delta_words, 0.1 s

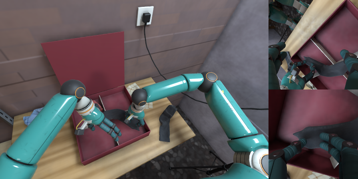R 54 668 341, -3 100 2, -80 -3 59, 28, tips 0 -23 145, 12 22 147, -12 22 146. L -81 540 224, 34 93 -15, -85 38 37, 120, tips 0 70 145, 12 -68 146, -12 -68 146. Base. Camera 1447, 6 75 65, 100 -8 0

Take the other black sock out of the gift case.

R right 2 down 14 tipaway 0 close 1t500499500i500500500m500499499 L right 0 close 1t500500500i500500500m500500501 B500500500
